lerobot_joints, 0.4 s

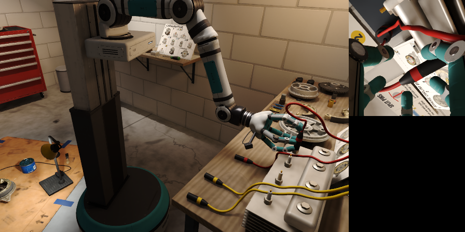R joints 15 79 78 7 -64 -95, 829 -232 162, 93 -36 -4, 36 93 -3, 65, tips 0 -40 146, 40 -12 147, 25 34 147, -24 33 146, -37 -12 147. Torso joints 891. Base. Camera 628 -977 586, -25 84 -48, 96 29 2
{"j1.pos": 15.0, "j2.pos": 78.6, "j3.pos": 77.8, "j4.pos": 6.8, "j5.pos": -64.2, "j6.pos": -94.6, "grip.pos": 41, "thumb_x.pos": 0.0, "thumb_y.pos": -39.9, "thumb_z.pos": 146.3, "index_x.pos": 39.8, "index_y.pos": -11.6, "index_z.pos": 147.0, "middle_x.pos": 24.7, "middle_y.pos": 33.8, "middle_z.pos": 146.8, "ring_x.pos": -23.5, "ring_y.pos": 32.6, "ring_z.pos": 146.5, "little_x.pos": -37.4, "little_y.pos": -12.0, "little_z.pos": 146.5, "t1.pos": 891.3, "forward.pos": 0.0, "left.pos": 0.0, "turn_left.pos": 0.0}

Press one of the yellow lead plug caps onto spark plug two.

{"j1.pos": 16.4, "j2.pos": 66.7, "j3.pos": 91.5, "j4.pos": 5.4, "j5.pos": -52.7, "j6.pos": -95.4, "grip.pos": 41, "thumb_x.pos": 0.0, "thumb_y.pos": -40.2, "thumb_z.pos": 146.1, "index_x.pos": 38.8, "index_y.pos": -12.5, "index_z.pos": 147.0, "middle_x.pos": 23.5, "middle_y.pos": 32.8, "middle_z.pos": 146.9, "ring_x.pos": -23.4, "ring_y.pos": 32.2, "ring_z.pos": 146.5, "little_x.pos": -38.5, "little_y.pos": -12.8, "little_z.pos": 146.5, "t1.pos": 891.3, "forward.pos": 0.0, "left.pos": 0.0, "turn_left.pos": 0.0}
